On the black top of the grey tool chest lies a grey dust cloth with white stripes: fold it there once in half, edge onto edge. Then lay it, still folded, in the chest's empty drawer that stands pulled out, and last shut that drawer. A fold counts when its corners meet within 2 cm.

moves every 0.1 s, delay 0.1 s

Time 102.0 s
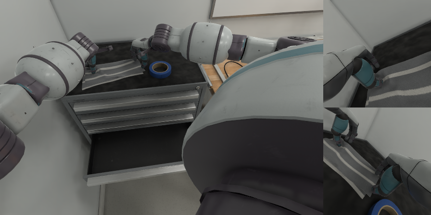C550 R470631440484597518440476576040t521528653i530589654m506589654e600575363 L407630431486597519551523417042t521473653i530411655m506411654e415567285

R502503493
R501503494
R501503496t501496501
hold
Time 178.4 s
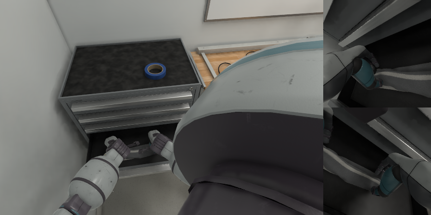C550 R487732371498600500483500599047t521524653i530591655m506592654e577652269 L428732362490599498562505421046t522475653i530409654m506409654e421636239

R501493499506500501500e510496498 L500494500503500502500
R500495499505500501500e508497499 L501495500502500501500
Re505498500
hold
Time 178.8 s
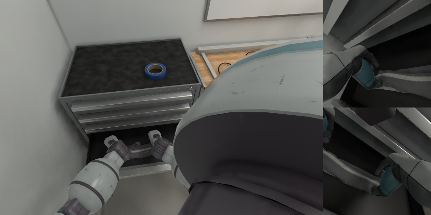C550 R487729370497600509483491598047t521524653i530591655m506592654e581651268 L428729362487599502561510422046t522475653i530409654m506409654e420637236

hold
hold
hold
hold
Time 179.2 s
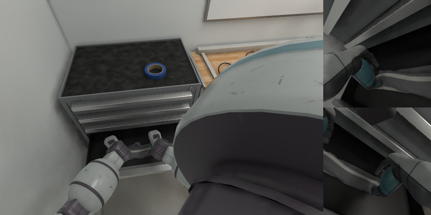C550 R487728370497600509483490598047t521524653i530591655m506592654e581651268 L428729362487599503561510422046t522475653i530409654m506409654e420637236

R500502504504500501500 L495502499501500502500
R501504507508500502500 L490506498502500504500
R501508507509500502500e500500497 L488509498503500504500
R501511507508499501500e503499506 L489509499503500504500
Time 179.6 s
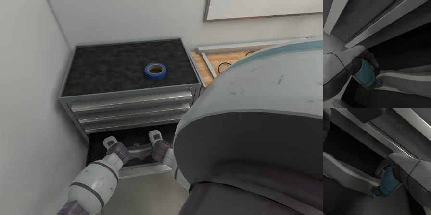C550 R487730372495599516484483597047t521524653i530591655m506592654e580651266 L426730362483599504561514422046t522475653i530409654m506409654e420637235

R501512506505499501500e501500505 L493510500503500503500
R501511503503500501500e496502499 L498509501502500502500
R500507502 L498507500
R500505500 L499505500
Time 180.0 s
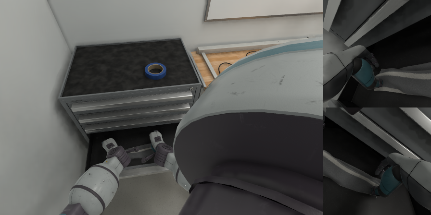C550 R487734375494597523484476596047t521524653i530591655m506592654e581651267 L423734362480598508560519422046t522475653i530409654m506409654e421638235

R501506500t500500501
hold
Rt501499501
hold
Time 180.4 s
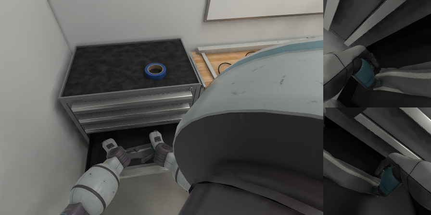C550 R487734375494597523484477596045t521526653i530591655m506592654e580651268 L423735362480598508560519422045t521474653i530409654m506409654e422638236

R501505500t501498501
R501504499 L499502499t501502500
R501503496500500500500t501497501 L499503497
R502503493499500499500t500496501 L500503493499500500500
R502503490498500499500t500494501 L500503490498500500500t500504501
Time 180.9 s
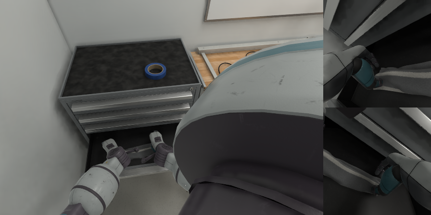C550 R488734374494597522483477596043t522528653i530591655m506592654e581651267 L423735361480598508560518422044t521473653i530409654m506409654e422638235

R502504487496500499500t500493501 L500503488497500500500
R503504485496500499500t500493500 L500503487497500500500t500505501
R504504485496500499500t500492500 L501503486497500500500t500505501e495500494
R504504484496500499500 L501503486497500501500t500506501
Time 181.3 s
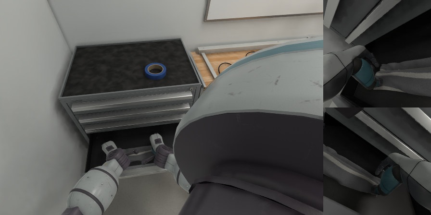C550 R488734369496598517483482597044t522527653i530591655m506592654e583650266 L423735357480598504561515422044t522473653i530409654m506409654e420639232

R503504485496500499500t499493501 L500504487497499501500
R503504486496500499500 L501504488497499500500
R503504489496500500500 L501504489497500500500t499506500
R503504491497500500500 L500504491497500500500
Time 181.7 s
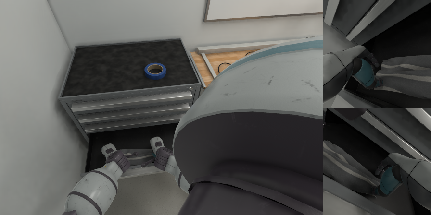C550 R489735363496599512483488598047t521524653i530591655m506592654e585649265 L424735352480598500561512422045t522474653i530409654m506409654e418639230

L500504494
R501503497 Lt498505501
hold
Rt500497500
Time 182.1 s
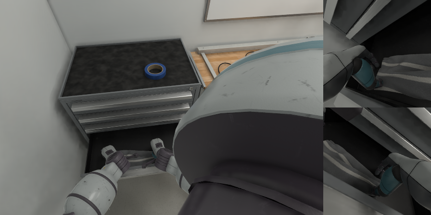C550 R490735361496600509483491598048t521523654i530591655m506592654e586648264 L424735350481598498561510422046t521475653i530409654m506409654e418639229

hold
L499502499
R501499500t500498500 L499499499
R500494500e502499502 L499495499
R499488501t500499500e504498503 L499489502t500502500
R498484502t500502500i500499500m500499500e504498503 L500485506501500500500t501497499i500501500m500501500
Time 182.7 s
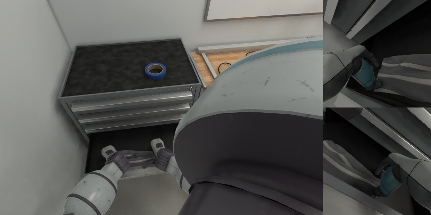C550 R490734360496600509483491598049t521522653i530591655m506592654e587648264 L424734349481598497561510422050t520479654i530409654m506409654e417639228

R497486505t500506500i500496500m500495500e500500505 L503486513503501498500t501492499i500504500m500504500
R494490509501500500500e496502508 L504490520505501496500t501488498i500505499m500502499
R491496516t500505500m500497500 L503495527507501496500t501499500i500501500m500500501
R490502519t500507499i500496500m500499500 L501501529508501497500t500499500i500501500m500501500
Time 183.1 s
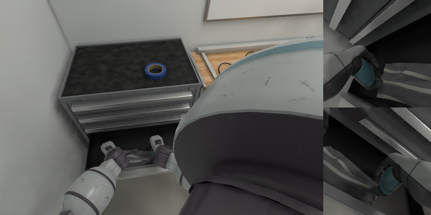C550 R489728363496599510483490598042t521526653i530588655m506588654e587648266 L425729355483599502561512422040t521473653i530412654m506411654e416638230

R493510516t500501500i500499500 L501508523508501497500t501493499i500505500m500502500e509499511
R495513510i500501500 L501511516508501498500t502479495i500513497m500507498e508500507
R498514504501500500500t500498500i500502500 L500512508507501498500t500500501i500499500m500501500
R499512501502500500500i500501500 L501512503505501499500i500495501
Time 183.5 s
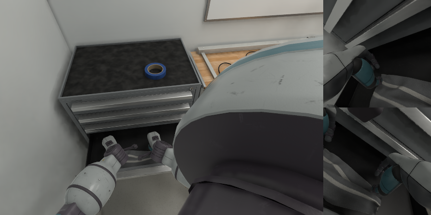C550 R485731369496599510483490598037t521529653i530586655m506587654e583650271 L425731365487598512560518422028t522464651i530418654m506413654e420637234

R500509499502500500500 L500511500503500500500
R501507500502500500500 L501508500t499506501
R501504500 L500505500t500502500
Lt500502500
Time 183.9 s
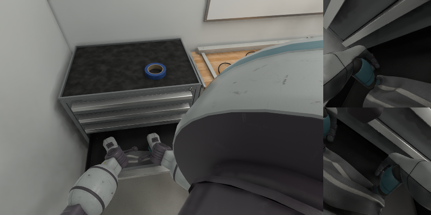C550 R485735370496599513483487598038t521528653i530587655m506587654e580651270 L425734367488598517560521423036t521470653i530413654m506413654e422638235

hold
Lt500503500
R500501501t500500501 Lt501503500
R500501503502500501500 L499503500501500500500
R499501506504500501500 L499502502502500500500t501504500
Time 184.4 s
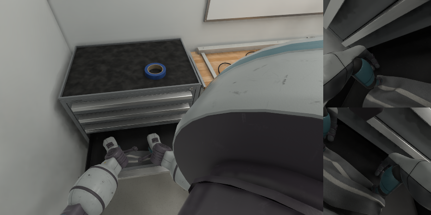C550 R485735370496599513483487598038t521529653i530587655m506587654e580651270 L425735367488598517560521423036t521470653i530413654m506413654e422638235

R499501510506500501500 L499502503503500501500
R499501513508500501500 L499502504503499501500t501503501
R499501514509500502500e493503495 L498502505504499501500
R498501514509500502500t500499500e496502501 L498502506504499501500t502501501
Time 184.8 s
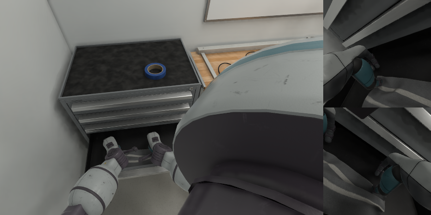C550 R485734374495598520483479596038t521529654i530587655m506587654e578652268 L425734368488597520560523424039t521472653i530413654m506413654e423639235

R498501515509500502500e498501507 L498503505504499502500
R498501515509500501500e496501504 L498503506504499502500
R498501514509500501500e495502502 L499503505504499501500
R498501511507500501500t500498500e496502502 L499503504504499501500t501501501
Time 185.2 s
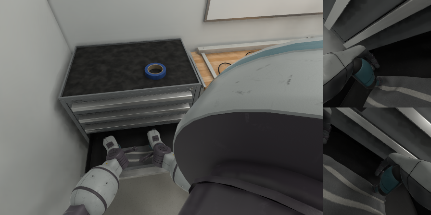C550 R484734380493595532484467593037t521530653i530587655m506587654e578652270 L424734370486596525561528426038t521472653i530413654m506413654e424639236

R499502506504500501500e498501501
L498503501501500501500
hold
R500502501t500498500
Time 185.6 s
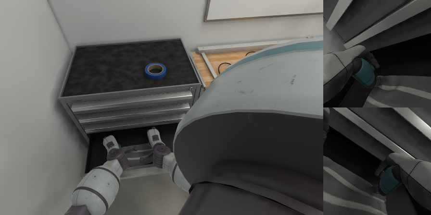C550 R483733383492592538485462591038t521529653i530587655m506587654e577652271 L424734372486595528561531427037t522471654i530413654m506413654e425640236

hold
Rt500497500 L500503499
R500498500 L500500499t500503500
R501494499 L500496498
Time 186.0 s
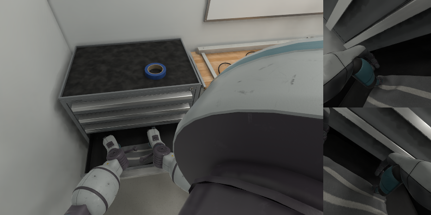C550 R484733383492592538485461591038t521529653i530587655m506587654e577652271 L424734371486595528561531427037t522470654i530413654m506413654e425640236

R501489497499501500500 L500490497498499501500t499503500
R502485494496502499500t500501500 L501485495494499501500t499500499
R505483489492503497500 L503482490491499501500e487493499
R507483483488503496500e517492508 L504484484488500501500t500498500
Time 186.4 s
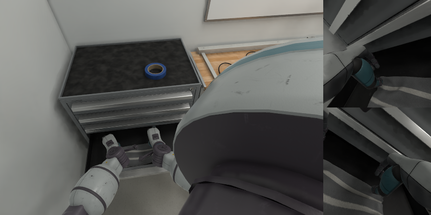C550 R484728381493594534486465593039t521527653i530587655m506587654e579652270 L425729369484596523561527426039t522473653i530413654m506413654e423639234

R508486477486503497500t500501500e518492508 L505487482486500502500
R510491474486502497500 L508492482485500502500
R509496478488501498500 L508496484487500502500
R505497485491501499500 L504496488491500501500
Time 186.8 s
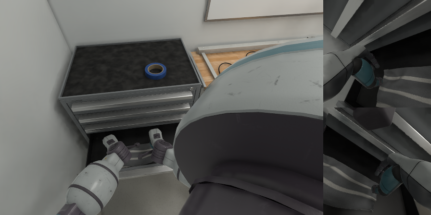C550 R489723370498599517488483598038t521528653i530587655m506587654e587648272 L427724361482598504561515422038t522471653i530413654m506413654e419637233

R503500492 L503500493495500500500
R501501497498500499500
hold
hold
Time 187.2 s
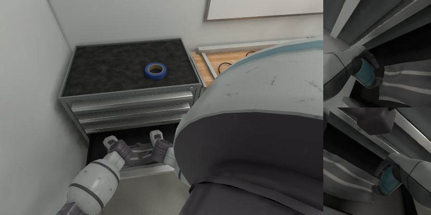C550 R489723367499599511488489599038t521529653i530587655m506587654e588647272 L428724358481598499561511421038t522471653i530413654m506413654e418637234

R502490496501498500500 L501498499
R504480491503496500500t500501500i500499500m500499500 L501496499500499501500
R505472485504495501500t500504500i500495500m500495500 L502493499501498501500
R506472480505495501500e522487487 L503492499502497501500
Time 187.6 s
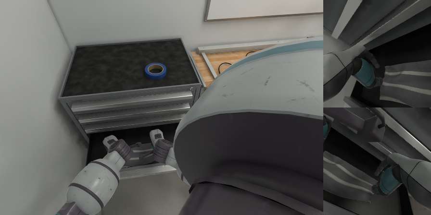C550 R490717365498599513485487598037t521529653i530587655m506587654e591646271 L428722358480598499562511422038t522471653i530413654m506413654e418637233

R505474473506495501500t500504500i500495500m500495500e523486480 L504491499502497501500
R503478466507496502500t500503500i500495500m500495500e519487470 L505489498502497502500
R502484459507496502500t500503500i500495500m500495500 L508487497503496502500
R501489454507496502500t500503500i500495500m500495500 L509484495504495501500
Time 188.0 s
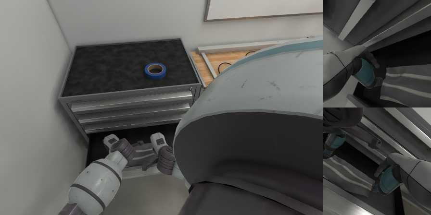C550 R492706353495597522479477595026t522534653i530580655m506580654e600640263 L430718357478598501565515425038t522471653i530413654m506413654e419637232

R502495451506496501500t500504500i500495500m500495500e512485458 L512482494505494501500e502503495
R502500450506495501500t500504500i500495500m500495500e518481475 L514481493505494501500
R502505451505494502500t500504500i500495500m500495500e518481481 L515480494505493501500
R502511454504494502500t500504500i500495500m500495500e512484477 L516480494505493501500
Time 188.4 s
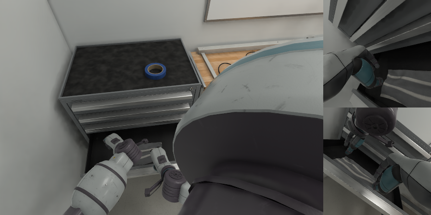C550 R492704334492595531473468591016t522538653i530574655m506574654e606634248 L435710356477597507571521433038t522471653i530413654m506413654e419639230

R502517458503495501500t500504500i500495500m500495500e511488490 L516481493506494501500
R502521465502497501500t500504500i500494500m500495500e509493502 L514481494506495502500
R504529473501498501500t499504500i500494500m500495500e506498514 L512487494504495501500
R502532483501499501500t499504500m500496500e503504526 L509488498503496501500
